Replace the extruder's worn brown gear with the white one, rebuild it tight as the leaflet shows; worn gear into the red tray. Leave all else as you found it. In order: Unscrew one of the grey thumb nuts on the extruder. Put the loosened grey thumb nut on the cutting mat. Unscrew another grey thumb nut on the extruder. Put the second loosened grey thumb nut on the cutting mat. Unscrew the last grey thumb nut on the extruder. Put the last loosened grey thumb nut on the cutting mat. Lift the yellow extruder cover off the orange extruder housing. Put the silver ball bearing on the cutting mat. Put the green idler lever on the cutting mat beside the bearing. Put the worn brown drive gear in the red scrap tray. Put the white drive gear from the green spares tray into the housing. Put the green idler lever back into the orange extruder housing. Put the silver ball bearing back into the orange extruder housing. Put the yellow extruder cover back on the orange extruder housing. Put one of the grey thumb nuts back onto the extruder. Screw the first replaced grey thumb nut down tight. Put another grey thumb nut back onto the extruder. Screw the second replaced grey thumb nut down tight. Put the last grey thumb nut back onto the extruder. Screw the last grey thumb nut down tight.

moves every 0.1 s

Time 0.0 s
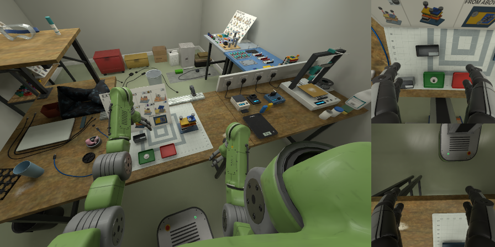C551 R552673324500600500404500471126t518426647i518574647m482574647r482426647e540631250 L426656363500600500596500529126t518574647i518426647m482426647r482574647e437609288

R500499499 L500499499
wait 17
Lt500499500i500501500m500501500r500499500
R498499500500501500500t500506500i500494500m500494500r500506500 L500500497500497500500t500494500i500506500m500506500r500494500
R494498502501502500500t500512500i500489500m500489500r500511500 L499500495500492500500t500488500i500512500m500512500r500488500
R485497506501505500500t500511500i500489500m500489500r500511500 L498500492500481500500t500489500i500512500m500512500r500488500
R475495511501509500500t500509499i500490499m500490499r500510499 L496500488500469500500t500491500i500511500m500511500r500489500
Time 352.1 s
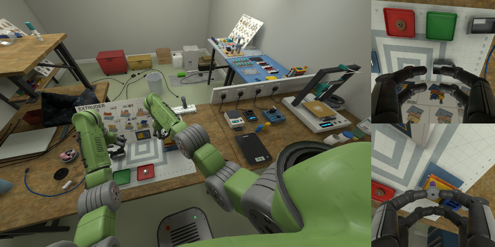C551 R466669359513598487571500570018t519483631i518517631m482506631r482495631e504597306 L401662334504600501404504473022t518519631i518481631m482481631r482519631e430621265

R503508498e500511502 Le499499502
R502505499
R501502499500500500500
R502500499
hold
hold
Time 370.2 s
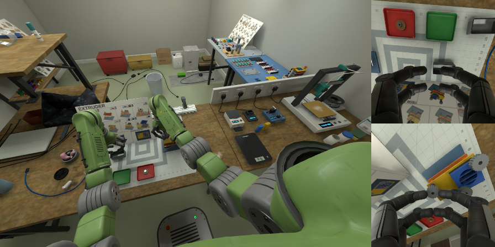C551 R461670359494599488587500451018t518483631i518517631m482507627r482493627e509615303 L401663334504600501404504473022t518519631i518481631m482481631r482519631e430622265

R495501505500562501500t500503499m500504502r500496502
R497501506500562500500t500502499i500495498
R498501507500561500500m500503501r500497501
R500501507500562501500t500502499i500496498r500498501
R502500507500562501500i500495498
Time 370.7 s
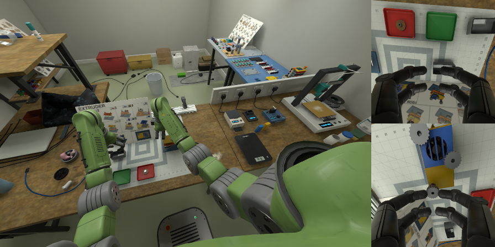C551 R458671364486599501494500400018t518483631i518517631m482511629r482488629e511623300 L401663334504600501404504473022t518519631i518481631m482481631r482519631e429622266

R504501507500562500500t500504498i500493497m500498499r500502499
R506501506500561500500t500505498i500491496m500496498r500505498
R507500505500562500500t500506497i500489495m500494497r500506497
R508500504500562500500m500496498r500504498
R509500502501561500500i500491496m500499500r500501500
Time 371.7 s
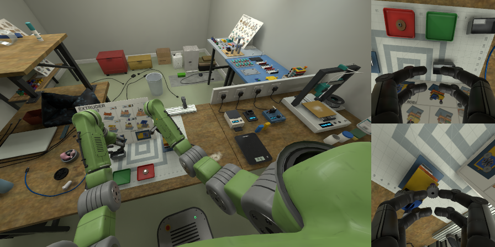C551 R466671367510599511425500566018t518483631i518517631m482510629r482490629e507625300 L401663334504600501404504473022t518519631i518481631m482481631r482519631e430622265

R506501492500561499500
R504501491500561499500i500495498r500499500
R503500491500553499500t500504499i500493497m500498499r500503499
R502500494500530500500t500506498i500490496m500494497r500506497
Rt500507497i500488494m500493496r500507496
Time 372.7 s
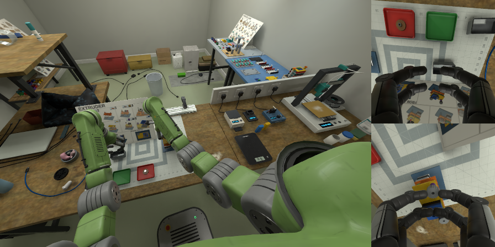C551 R467671363515599499504500600018t518483630i518517631m482507628r482493627e505622303 L401663334504600501404504473022t518519631i518481631m482481631r482519631e430622265

R500500504500459500500t500498500i500502500m500502499r500498499
R499500506500444500500t500497500i500503500m500503500r500497500
R497499507501438500500t500496500i500503500m500503500r500497500
R496498506501438500500t500495500i500506500m500510502r500490502
R494498504501438500500t500497500i500504500m500511502r500490502
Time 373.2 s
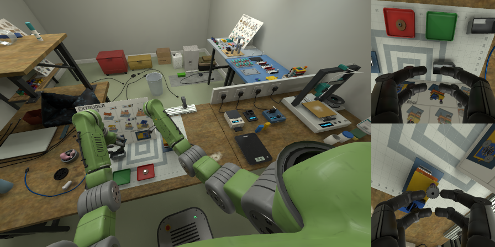C551 R466671367509599512422500563027t518479630i518521631m482511628r482488628e507625299 L401663334504600501404504473022t518519631i518481631m482481631r482519631e430622265

R494498502500438500500t500499500i500501499m500510502r500491502
R493499500500439500500i500499500r500495502
R493499499500439500500m500503501
R493500497500438500500r500498501
R494499496500438500500m500501501
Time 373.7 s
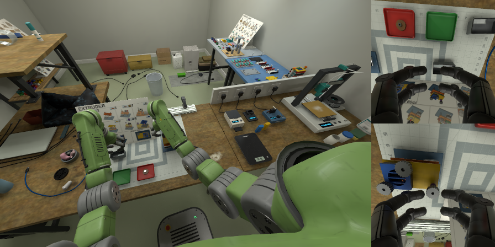C551 R461671367494599513410500457029t518478630i518522631m482521630r482479630e510626298 L401663334504600501404504473022t518519631i518481631m482481631r482519631e429622265

R495499494500439501500
R496499492500439501500
R498499491501439500500
R500499491501439500500
R501500491500439500500
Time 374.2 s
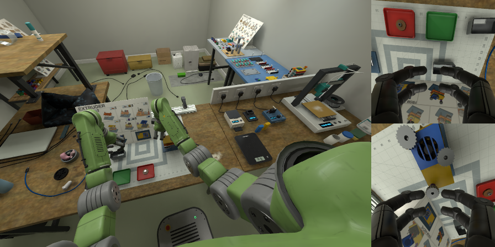C551 R458671363485599501498500400029t518478630i518522631m482522631r482478630e511624300 L401663334504600501404504473022t518519631i518481631m482481631r482519631e429622265

R503499491500438500500
R505499492500438500500
R507499493500438500500
R508499494500438500500
R509499496500439500500
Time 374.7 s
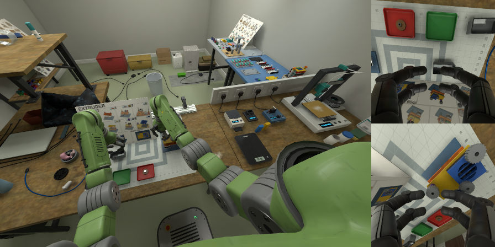C551 R461671359493599486589500455029t518478630i518522631m482522631r482478630e509616304 L401663334504600501404504473022t518519631i518481631m482481631r482519631e430622265

R509499497500439500500
R509499499500438500500
R509499501500438500500
R508499503500439500500
R507500504500439500500
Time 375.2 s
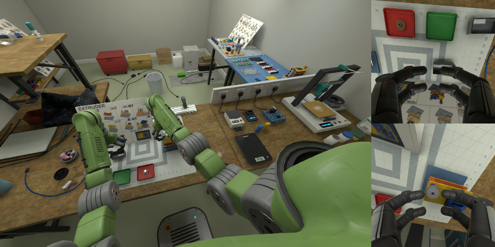C551 R466671360509599487579500561029t518478630i518522631m482522631r482478630e506607305 L401663334504600501404504473022t518519631i518481631m482481631r482519631e430622265

R506500504500448500500
R504499502500470500500
hold
hold
Rt500502500i500498500m500498500r500501500
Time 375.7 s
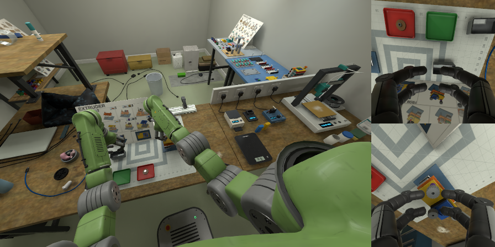C551 R467671361514599493542501591029t518478630i518522631m482522631r482478630e505605304 L401663334504600501404504473022t518519631i518481631m482481631r482519631e430622265

R501500499501501500500t500505500i500495500m500495500r500505500
Rt500505500i500495500
R501499499500501500500t500504500i500495500m500495500r500505500
Rt500498500i500499500m500499500r500501500
R502499499500502500500t500500498i500495497m500497498r500503498
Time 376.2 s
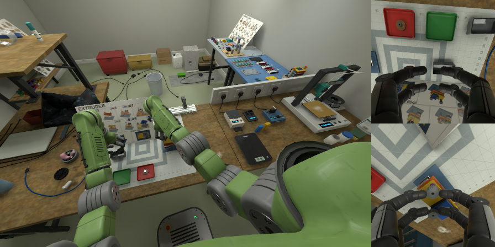C551 R467671361514599493543500590021t518481631i518518631m482517631r482483630e505605304 L401663334504600501404504473022t518519631i518481631m482481631r482519631e430622265

R501500498500506500500t500501498i500495497m500496498r500503498
R500500497500514500500t500503499i500494497m500495498r500505498
R498499495500533500500
R496499493500551500500t500504499i500494498
R495500493500559500500t500505498i500493498m500497499r500503499
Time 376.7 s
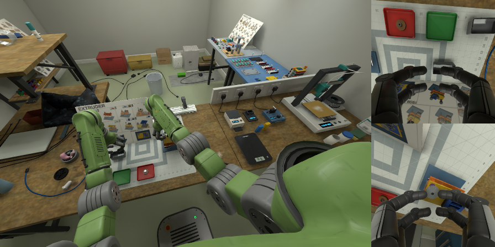C551 R465671360509599487585500553018t518483630i518516630m482512628r482488628e505607305 L401663334504600501404504473022t518519631i518481631m482481631r482519631e430622265

R494500495500561500500i500492497m500496498r500503499
R493500497500562500500t500506498i500491497m500496499r500504499
R493500498500562501500i500490497m500496499r500504499
R493501500500561501500t500507497i500489496m500497499
R493501502499561501500i500489495r500502499
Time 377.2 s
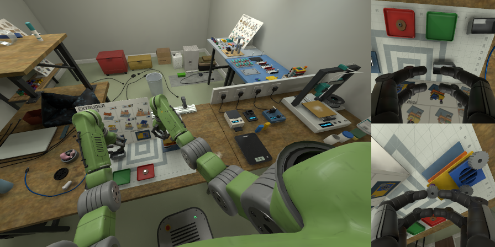C551 R460671359492599487585500447017t518483631i518516631m482507627r482493627e509616304 L401663334504600501404504473022t518519631i518481631m482481631r482519631e429622265

R494501504499561500500t500506497i500491496m500501500r500499500
R496501505500562500500t500504497i500493497m500502501r500498501
R497501506500562500500t500503498i500494498m500504502r500496502
R499501507500562501500i500495499m500504502r500496502
R501501507500561501500t500502499i500496499
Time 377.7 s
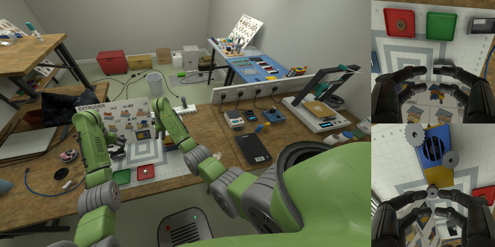C551 R458671364484599501489500401018t518483630i518516631m482511629r482489629e511624300 L401663334504600501404504473022t518519631i518481631m482481631r482519631e429622265

R503501507500561500500t500503499
R505501507500561500500t500504498i500494498m500499500r500501500
R506501506501562500500t500505498i500492497m500497499r500503499
R508501505501562500500t500506497i500491496m500495498r500505498
R509501503501562500500t500507497m500496498r500504498
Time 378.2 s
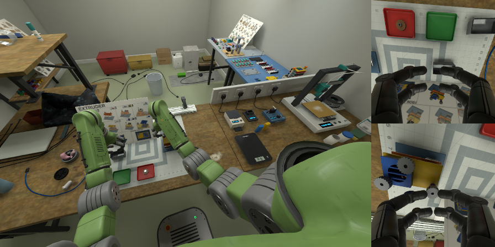C551 R461671367494599515406500466018t518483630i518516631m482508628r482492628e510628298 L401663334504600501404504473022t518519631i518481631m482481631r482519631e430622266

R510501501501561500500t500506497m500498499r500502499
R510501500500561500500t500505497i500492497m500501500r500499500
R510501498500561499500t500504498i500494498m500503501r500498501
R509501496500562499500t500503498i500495498r500497501
R509501494501562499500i500496499m500503502r500497502
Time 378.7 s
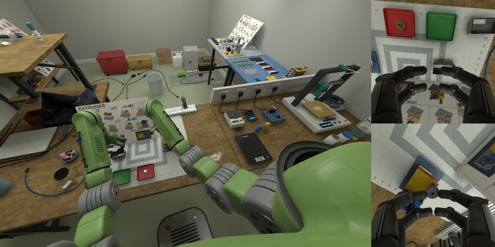C551 R466671367511599512428500570018t518483630i518516631m482510628r482490628e507626300 L401663334504600501404504473022t518519631i518481631m482481631r482519631e430622266

R508501493500562499500
R506501491500561499500i500495498m500501500r500499500
R504501491500557499500t501504498i500494498m500499499r500501499
R503501494500537500500i500493498m500498499r500502499
Rt500506497i500490496m500496498r500504498
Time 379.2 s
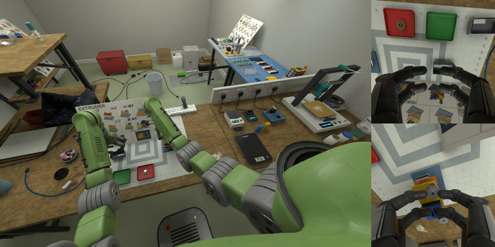C551 R467671363517599499509500600018t519483630i518516630m482510628r482490628e504622303 L401663334504600501404504473022t518519631i518481631m482481631r482519631e430622265

R502501498500502500500t500507497i500489496m500495498r500505498
hold
R502501499500498499500t500505498i500492497m500499499r500501499
R502501499500493499500t500502499i500497499m500501500r500499500
R502501501500484500500t500499500i500501500m500502501r500498501
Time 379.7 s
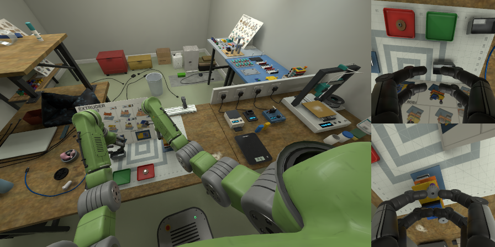C551 R467671363517598500503500600018t519483630i518517630m482507627r482492627e504622303 L401663334504600501404504473022t518519631i518481631m482481631r482519631e430622265

R501501503500465500500t500498500m500503501r500497501
R500500505500448500500t500497500i500502500m500503500r500497500
R498499506500440500500t500497500i500503500m500504500r500496500
R497499505500438500500t500495500i500506500m500508501r500492501
R495498504500439500500t500497500i500505500m500510502r500490502
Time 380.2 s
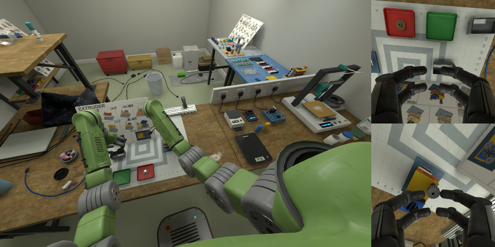C551 R466671366510599513420500560028t519478630i518521630m482514628r482486628e506626299 L401663334504600501404504473022t518519631i518481631m482481631r482519631e430622265

R494499503500440500500i500502500m500509502
R493499502500440500500t500500501m500506502r500495502
R493499500500440500500r500497501
R493499498500439500500r500498501
R494499496500439500500t500501500
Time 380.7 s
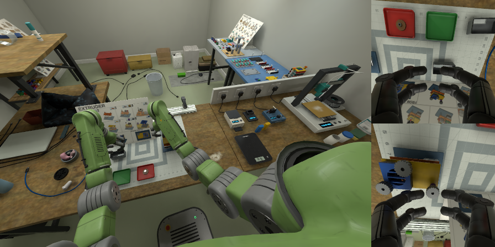C551 R461671367493599515410500457029t519477631i518522630m482521630r482479630e510628297 L401663334504600501404504473022t518519631i518481631m482481631r482519631e430622265

R495499494500440500500
R496499493500440501500
R497499493500440500500
R499499492500440500500
R500499491500439500500
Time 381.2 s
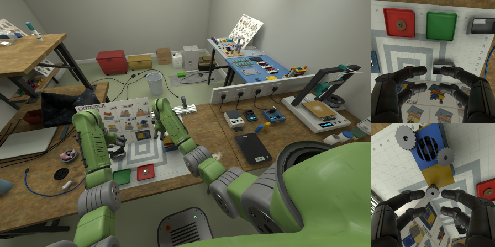C551 R458671363484599500497500400028t519478631i518522630m482522630r482478630e511625300 L401663334504600501404504473022t518519631i518481631m482481631r482519631e429622265

R502500491500439500500
R504499492500439500500
R506499492500440500500
R507499493500440500500
R508499494500439500500
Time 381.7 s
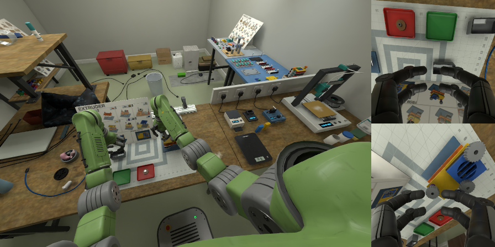C551 R461671359492599486588500452028t519478631i518522630m482522630r482478630e509618304 L401663334504600501404504473022t518519631i518481631m482481631r482519631e430622265

R508499496500439500500
R509499498501440500500
R509499500501440500500
R509500501500440500500
R508499503500439500500
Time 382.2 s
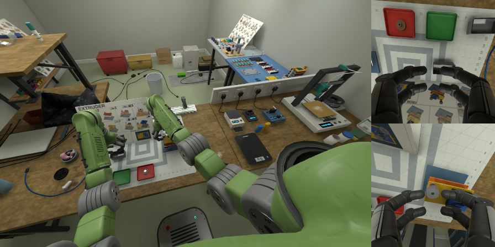C551 R465671359509599487583500556028t519478631i518522630m482522630r482478630e506609305 L401663334504600501404504473022t518519631i518481631m482481631r482519631e430622265

R507499504500443500500
R505500502500464500500
hold
R501499499500498500500
hold
hold
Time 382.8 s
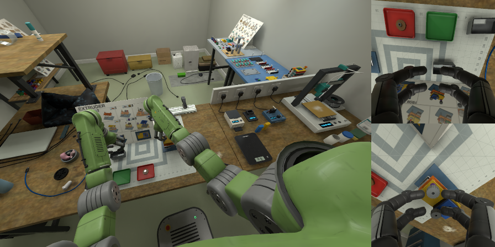C551 R467671361514599492551500586028t519478631i518522630m482522630r482478630e505607304 L401663334504600501404504473022t518519631i518481631m482481631r482519631e430622265

Rt500503500i500497500m500497500r500502500
Rt500505500i500495500m500495500r500505500
R502500499500501500500
Rt500503500i500495500m500495500r500505500
R501499499500501500500t500498500i500500501m500499500r500502500
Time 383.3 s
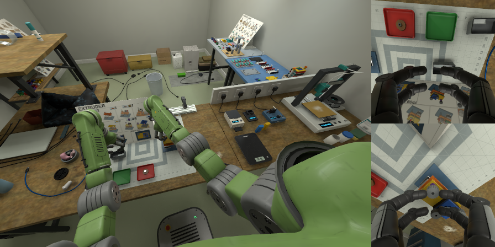C551 R467671361514599492552500585020t519482631i518518631m482516630r482484630e505607304 L401663334504600501404504473022t518519631i518481631m482481631r482519631e430622265

R501499499500502500500t500501498i500496498m500497498r500503498
R501500498500506500500t500502498i500495497m500497498r500503498
R500500497501514500500t500503498i500494497m500495498r500504498
R498499496501533500500t500503499e501499504 Le499501502
R495499494500551501500t500504499i500494499r500503500
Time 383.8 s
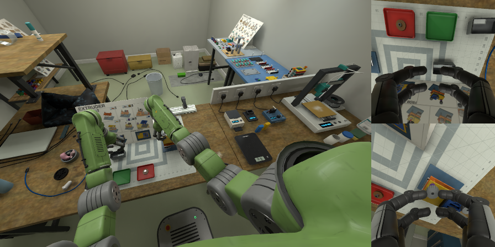C551 R466671360510599488578499562018t519483630i518516630m482511628r482488628e505607304 L401663334504600501404504473022t518519631i518481631m482481631r482519631e430622265

R494500495500560501500t500504499i500494498m500498499r500503499
R493500496499561500500t500504498i500492497m500497499r500503499
R493500498499562500500t500506498i500490497m500496499r500504499
R493500500500562500500i500489496m500495499r500504499
R494500502500562500500t500507497i500488495m500496498r500504498
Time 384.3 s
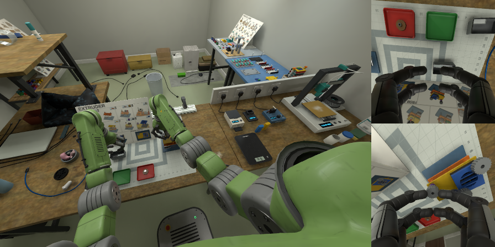C551 R461671359494599486590500457017t519483631i518517631m482507627r482492627e508614304 L401663334504600501404504473022t518519631i518481631m482481631r482519631e429622265

R494501503500562500500m500497499r500503499
R495501505500561501500t500506497i500491496m500501500r500500501
R497501506500561501500t500504498i500493497m500502502r500498502
R499501507500562501500i500494498m500504502r500497502
R500501507500562500500t500503498i500495498r500496501
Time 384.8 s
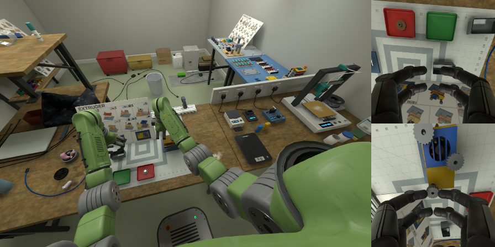C551 R458671363484599500501500400017t519483631i518516631m482509628r482491629e511623301 L401663334504600501404504473022t518519631i518481631m482481631r482519631e429622266

R502501507500562500500t500502499i500496499m500503502
R504501507500562500500m500503501r500497501
R506501506500561501500i500497499
R507501505500561500500t500503499i500496499m500501500
R509501503500562500500t500504498i500494498m500498499r500502499
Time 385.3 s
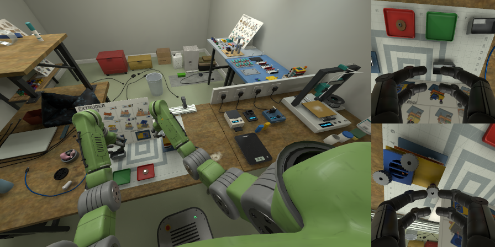C551 R461671367493599514411500455018t519483631i518516631m482512630r482488630e511627298 L401663334504600501404504473022t518519631i518481631m482481631r482519631e429622266

R509501502501562500500t500506497i500491496m500495497r500505497
R510501500501562499500t500507497i500490495m500494497r500506497
R510501498500562499500
R509501497500562500500t500506497i500490496m500498500r500501500
R509501495501562500500i500491496m500501500
